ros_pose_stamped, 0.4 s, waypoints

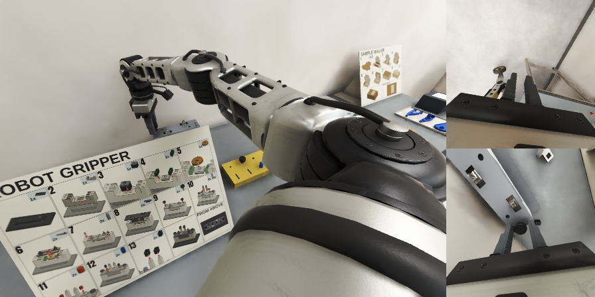R 606 -362 134, 0 0 -100, -65 76 0, 33. L 379 500 233, -1 0 -100, 92 -40 -1, 18. Base. Head -55 41. Camera 88 -69 506, 43 -61 -66, -82 -57 0
right_pose: {position: {x: 0.6058, y: -0.3622, z: 0.1340}, orientation: {x: -0.347, y: 0.938, z: -0.001, w: 0.001}}
right_gripper: {position: 0.0333}
left_pose: {position: {x: 0.3792, y: 0.5001, z: 0.2326}, orientation: {x: -0.836, y: -0.549, z: 0.002, w: 0.002}}
left_gripper: {position: 0.0176}
base: {forward: 0.0000, left: 0.0000, turn_left: 0.000}
head: {pan: -0.959, tilt: 0.721}

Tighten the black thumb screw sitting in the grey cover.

right_pose: {position: {x: 0.6051, y: -0.3627, z: 0.1341}, orientation: {x: -0.619, y: 0.785, z: -0.001, w: 0.001}}
base: {forward: -0.0001, left: 0.0000, turn_left: 0.000}
